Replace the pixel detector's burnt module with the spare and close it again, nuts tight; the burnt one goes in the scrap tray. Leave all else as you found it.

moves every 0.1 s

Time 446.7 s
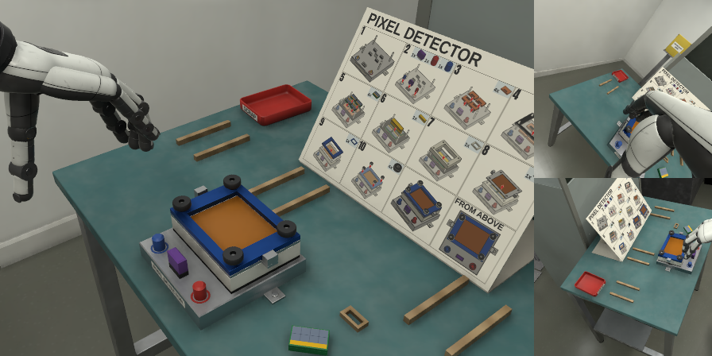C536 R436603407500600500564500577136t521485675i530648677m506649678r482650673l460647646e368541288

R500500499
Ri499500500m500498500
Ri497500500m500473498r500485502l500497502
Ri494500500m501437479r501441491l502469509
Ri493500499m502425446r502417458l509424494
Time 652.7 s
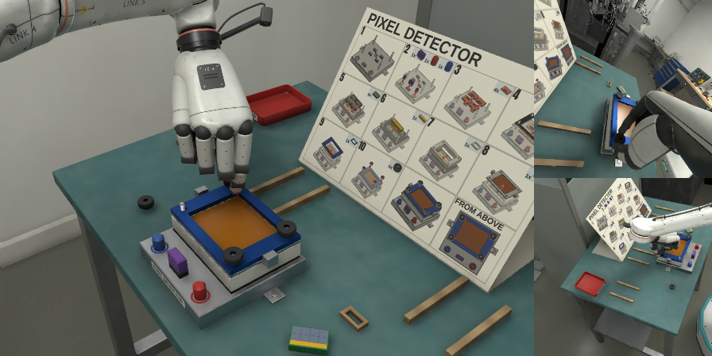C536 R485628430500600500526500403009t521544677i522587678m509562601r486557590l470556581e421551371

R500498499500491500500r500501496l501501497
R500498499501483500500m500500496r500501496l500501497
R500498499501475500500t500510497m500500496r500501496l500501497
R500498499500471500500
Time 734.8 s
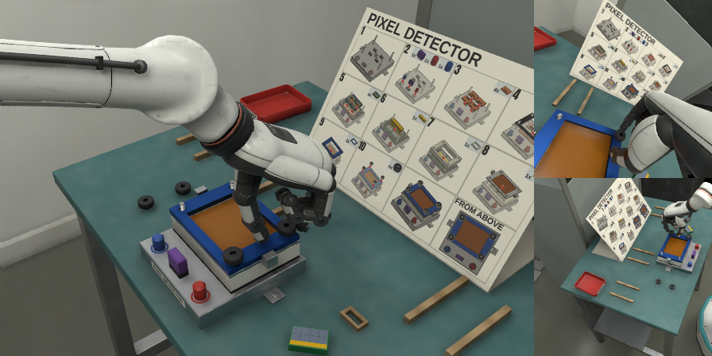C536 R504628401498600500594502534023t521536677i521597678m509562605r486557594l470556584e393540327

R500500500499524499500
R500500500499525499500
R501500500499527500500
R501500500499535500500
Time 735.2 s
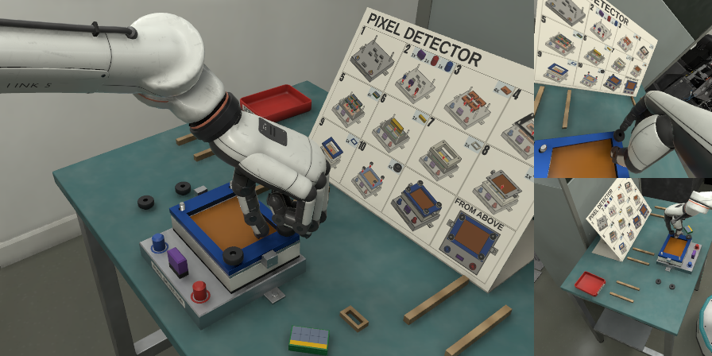C536 R504628401499600501600501499022t521537677i521597678m509562605r486557594l470556584e396540328

R501500500498542500500
R501499501498546500500
R501500501498548501500
R500501501498548501500
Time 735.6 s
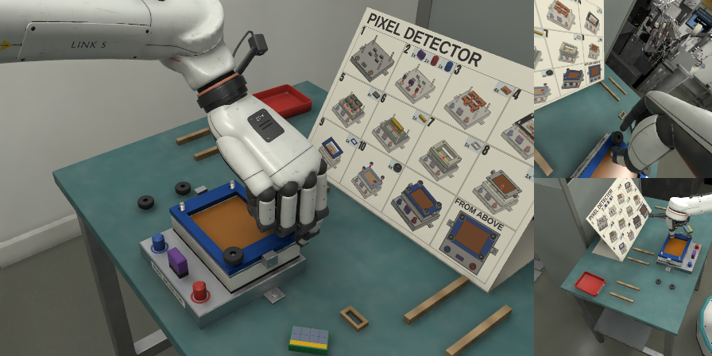C536 R505628401500600502571501430022t521537677i521597678m509562605r486557594l470556584e409541342

R500501501498546501500
R500501500499539501500
R500501500499528501500t500503500i500496500
R499500500499514502500t500505500i500494500
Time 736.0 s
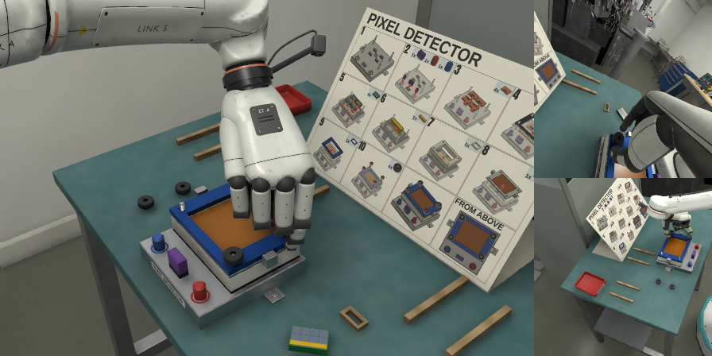C536 R505628401501600501528501404019t521538677i521595678m509562605r486557594l470556584e421545355

R499500499499504501500t500505500i500493500
Rt500505500i501493500
Rt500505500i501493500
R500500500500500501500t500500499i501493500
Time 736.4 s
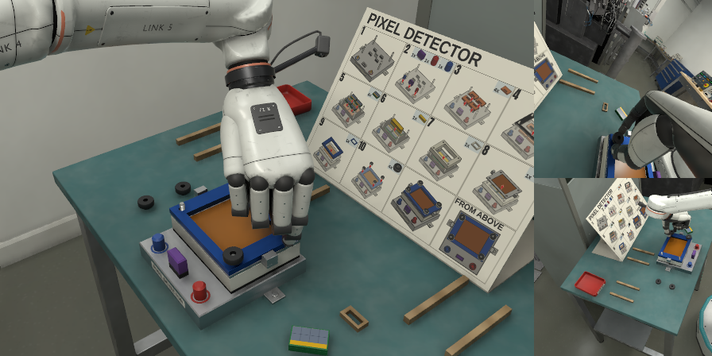C536 R505628401500600501527501404011t522542677i522587679m509562605r486557594l470556584e422546356

Rt500502499i500497499
Rt500506499i501494498m499499499r500500499l500500499
R499500499t501511498i502490497m500499495r500500496l500500496
Rt501511498i502489497r500500496l501500496
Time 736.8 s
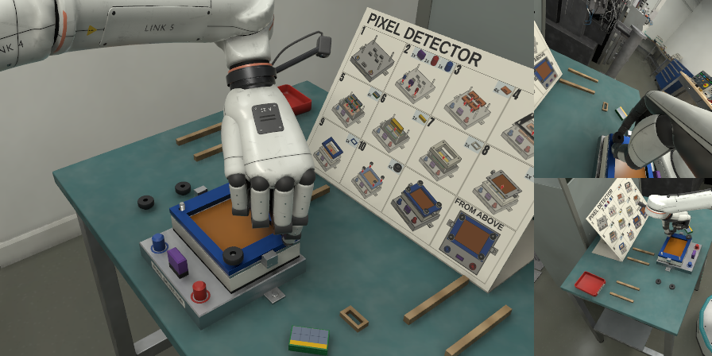C536 R505628401499600501526501404008t522544677i522585678m509562603r486557592l470556583e422546356

R500500499500499500500m500500495r500500496l501501496
R500500499500493500500t500507499i501492498m500500496r500500496l501501496
R500501499500486500500t500508498i501491497m500500496r500501496
R500501499500479499500t500509498i501490497m500500496r500501496l500500497
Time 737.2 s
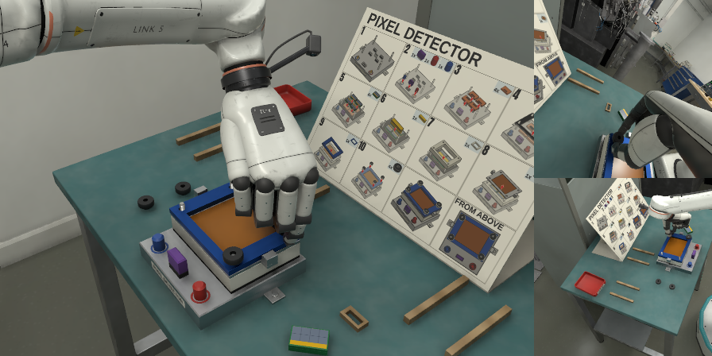C536 R505628401499600501540501408008t522544677i522585678m509562596r486558586l471557577e420545354

R499501499500472499500t500510497i502489496m500500496r500501496l500500497
R499501499500469500500i502489497m500500496r500501496l500501497
R499501499500469500500m500500496r500501496l500501498
R499501500500469499500t499509498m500501497r500501497l499501498
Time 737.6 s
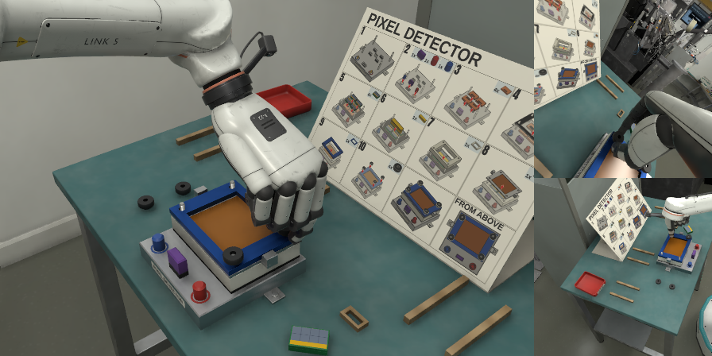C536 R505628401498600500576501436007t523545676i522586678m509562591r486559581l470558573e411541344

R499500500500469499500
R498500500501468499500m500502498r499502499l499502499
R498500500501469499500
R498500500501469500500
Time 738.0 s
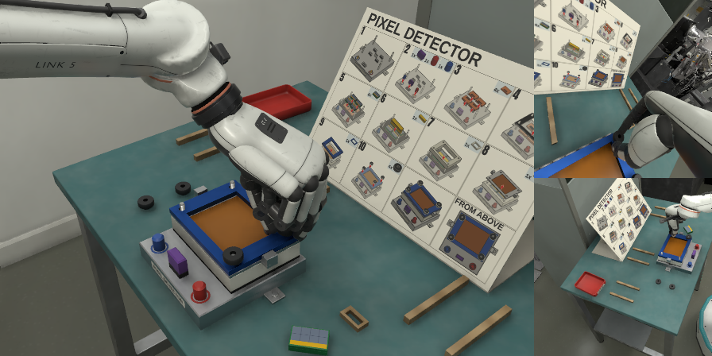C536 R505628401499600499598501478008t522547676i522587679m509564589r485561580l469560572e402540334

R498500501501469500500
R497500500502469500500
R497500500502471500500t500506498
R497500500502473500500
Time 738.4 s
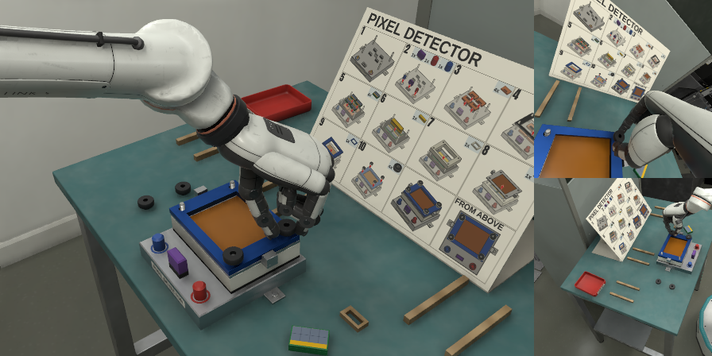C536 R505628401499600499597501523008t521548676i522589679m509564589r485561580l469560572e395540328

R497500500501475500500
R497500499501477500500
R497500499501479500500
R496500499501479501500
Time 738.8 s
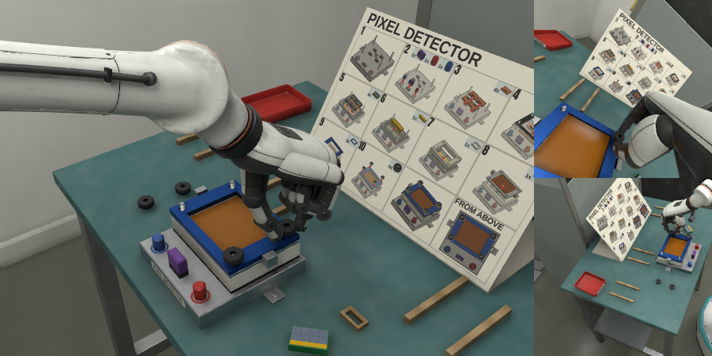C536 R505628401500600498584501555008t521548676i522589679m509564589r485561580l469560572e393540328

R496500499501478501500t500504499
R496500499501478501500
R496500499501477502500
R496501499501475502500
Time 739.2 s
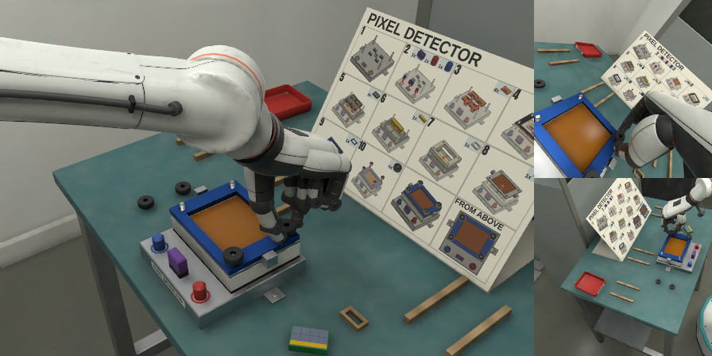C536 R505628401501600499564501577007t520548675i521590680m509564589r485561580l469560572e396540330

R496501499501473501500
R496501499501472501500t502504499
R497501499500470502500
R497501499500469502500
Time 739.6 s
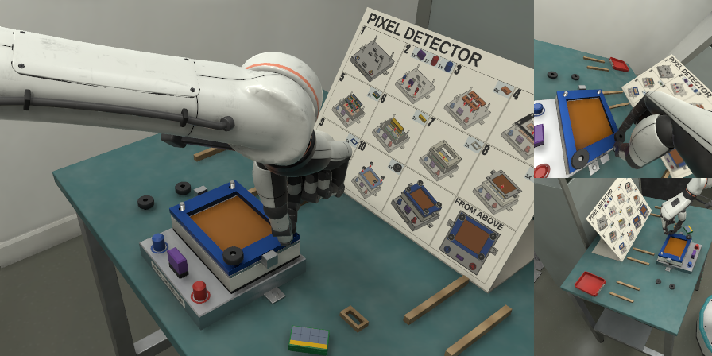C536 R505628401502600499520501598008t519548675i521590680m509564589r485561580l469560572e406540334

R496501499500469502500
R496500498500469502500
R495501498500468503500t501506499
R493501498499471504500
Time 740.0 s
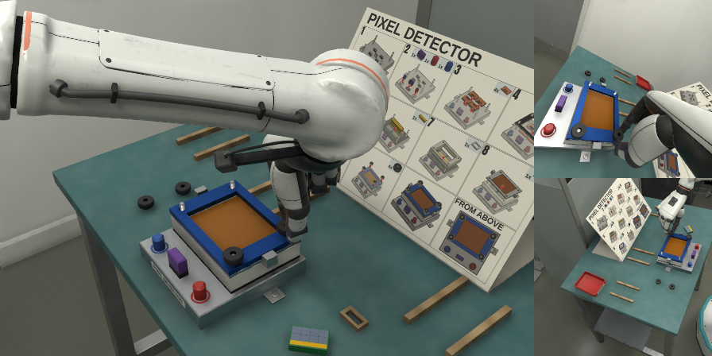C536 R507628401504600501475500597007t523550675i521592680m509564589r485561580l469560572e420542338

R490501498499477504500i503482495
R488501498499484504500t499506499i503481495
R486501498498490505500
Ri503481495
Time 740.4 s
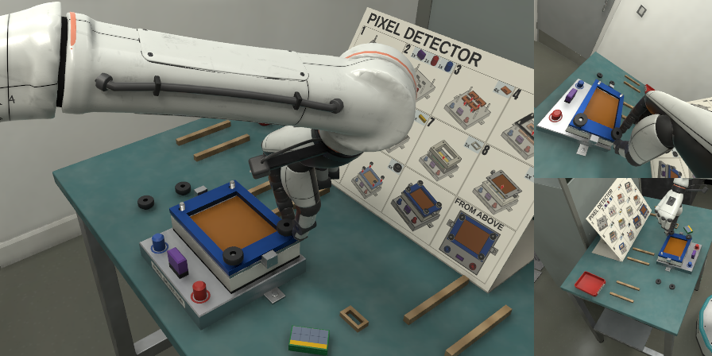C536 R508627402504600501460500592004t522552675i521592680m509564589r485561580l469560572e427544341

Ri503480495
R485501496
Rt501503499i502489497
Rt500501500i500499500
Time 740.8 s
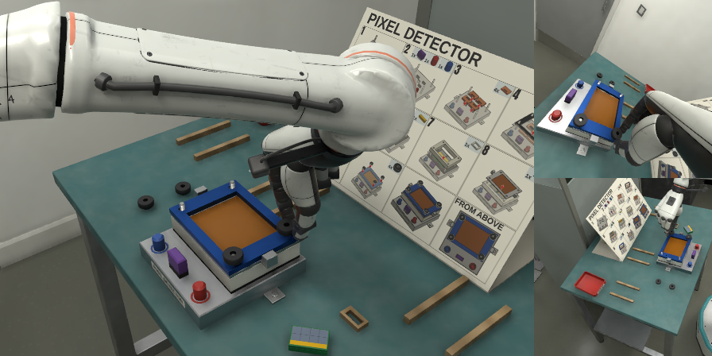C536 R508627402504600501461501592004t521552675i521592680m509564589r485561580l469560572e426544341

Rt500499500i500501500
Rt500498500i500501499
Rt500497500i500500499
Rt500496500i500499499
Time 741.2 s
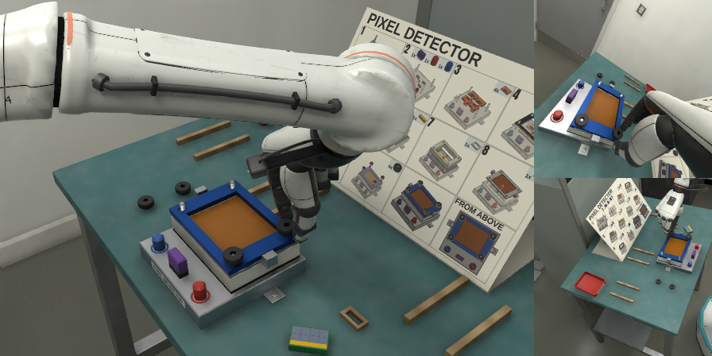C536 R508627401504600501461501592010t521550675i520598680m509564589r485561580l469560572e426544340

Rt500491500i500501498m500498505r500499502l500499502
Rt500489501i501501497m500499508r500499506l501496505
Rt500491501i502498497m500499508r500498505l501497508
R487501499499495504500t500494501i502494498m499500509r501497509
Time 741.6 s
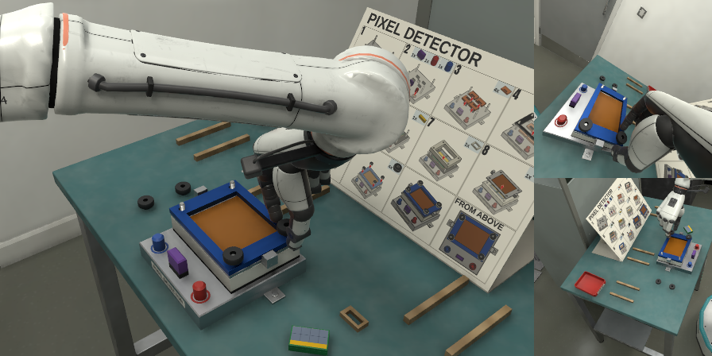C536 R504628401501600500459500591021t521539676i521599677m509563597r485559585l470556579e426544340

R497500500499501501500m499499507r501499507l500499506
R500500501499512501500i500498501m500499505r500499507l500499504
R499499501500524501500m500500503l500499503
R499500499500535500500m500500502
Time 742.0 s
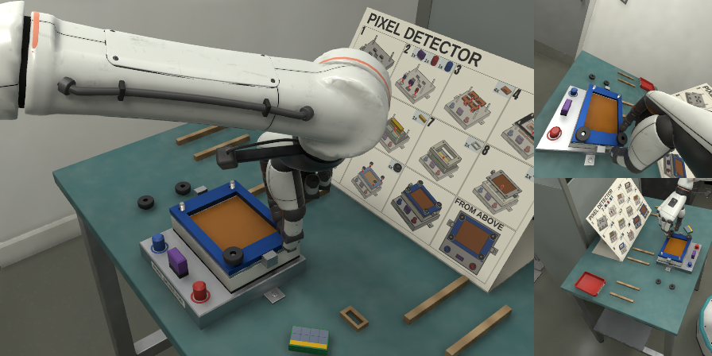C536 R504628401499600499484501599021t521537677i522596678m509562604r486557594l470555584e421543339

R498500499500540499500
R498500499500538499500i499501500m500500501
R498500499500536498500
R499500499500532498500
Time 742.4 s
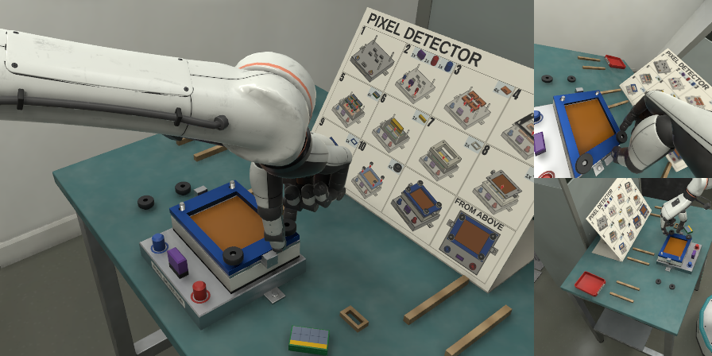C536 R504628401498600499539502592019t519538676i521597678m509561605r486557594l470555584e405540334

R497499499500528498500
R498500499500525498500t502498500
R498500499500523498500t502497500
R498500499500522499500
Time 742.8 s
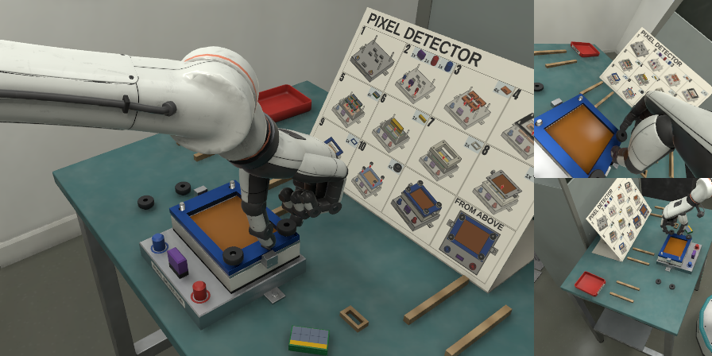C536 R504628401498600500568502574021t521537676i521597678m509561605r486557594l470555584e395540330

R499499500500522499500i500499500
R499499500499521499500t501499501
R499500500499521499500t500500501
R499500500499522499500i500498500
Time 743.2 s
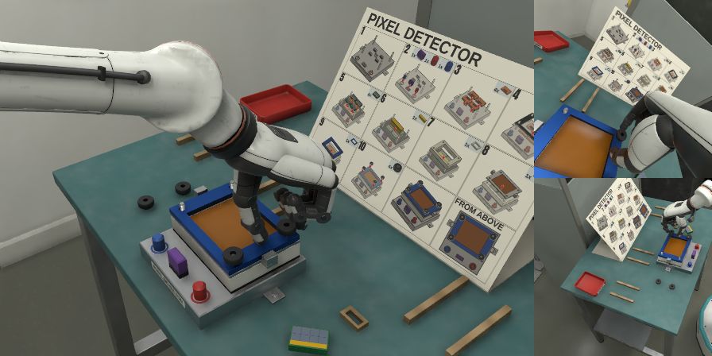C536 R503628401498600500588502547023t522535677i521598678m509562605r486557594l470555584e392540327

R499500500499522499500t500501500i500497500
R500500500499524499500
R500500500499525499500t500501499
R500500500499525500500
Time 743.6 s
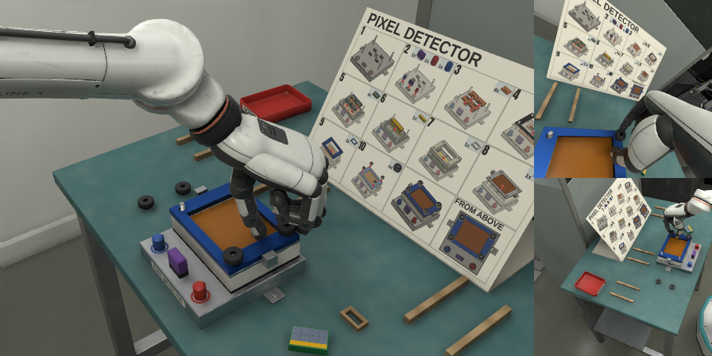C536 R503628401499600501599501513022t522536677i522597678m509561605r486557594l470555584e394540327

R500500499499532500500
R499500499499540500500
R499500500498545500500
R500500500498547501500i499500500
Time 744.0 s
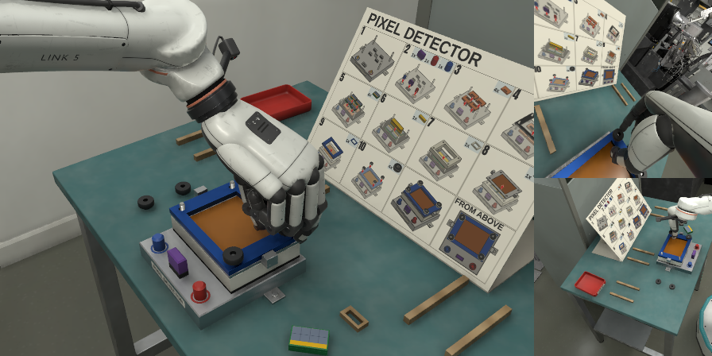C536 R504628401500600501586501449021t522536676i522596678m509561605r486557594l470555584e403540335

R500501500499548501500i500501500
R499502500499548502500
R498502500498541502500
R499502501498531502500i500498500
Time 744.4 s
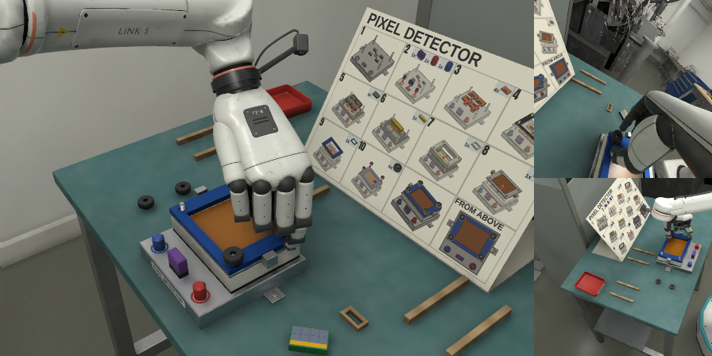C536 R503628401501600501536500407021t522537676i522596678m509562605r486557594l470555584e417544352

R499501500499518502500t500503501i500494500
R499501499500506502500
Rt500504500i500494499
R499501499t500507500i500494500
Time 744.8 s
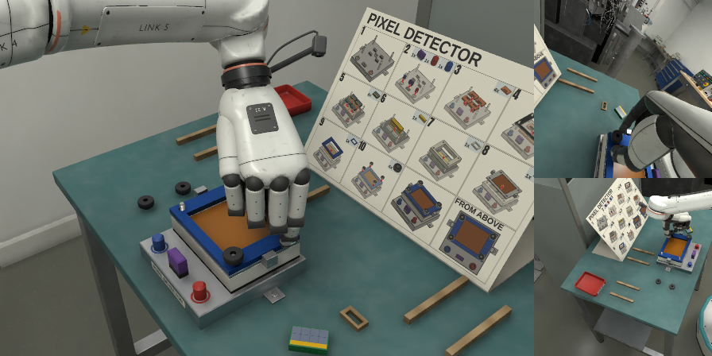C536 R503628401500600501526501403016t521538677i522589678m509562605r486557594l470555584e421546356

Ri500495500
Rt500506500i500498500
Rt500507499i500501499
Rt500507499
Rt500503499i500497499
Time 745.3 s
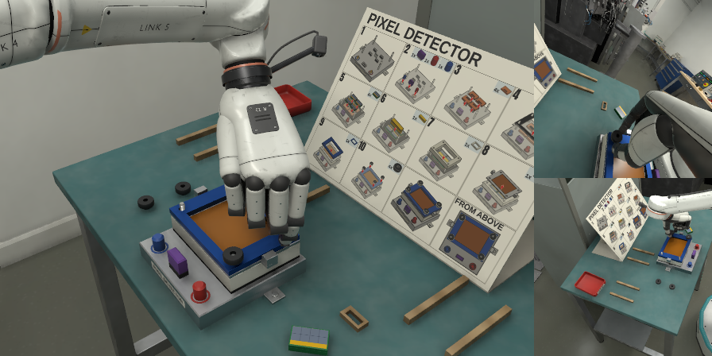C536 R503628401500600501526501403009t521545677i522588678m509562605r486557594l470555584e421546356

Rt501505499i501492499m500500498r500500498l501501499
Rt501509497i502488497m500499495r500500496l501501496
Rt501511497r500500496
R499501499500495500500m500500495r500500496l501501496
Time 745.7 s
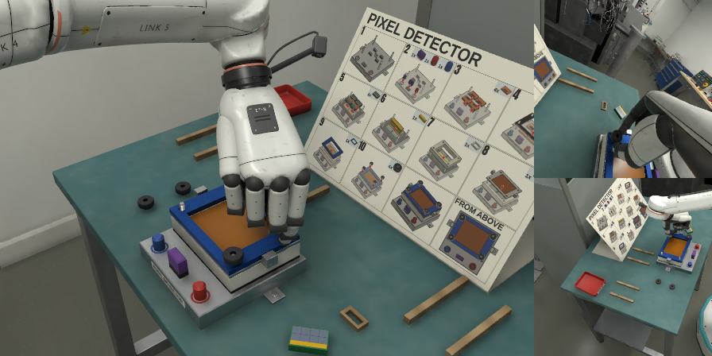C536 R503628401500600501527501404007t521545677i522586678m509561601r486557590l470556580e421546356

R500501499500488500500m500500495r500501496l500501497
R500501499500480501500t501509498i501491498m500500496r500501496l500501497
R499500500500473501500m500500496r500501496l500501497
R499500500500470500500t500510497i501489497m500500496r500501496l500501497
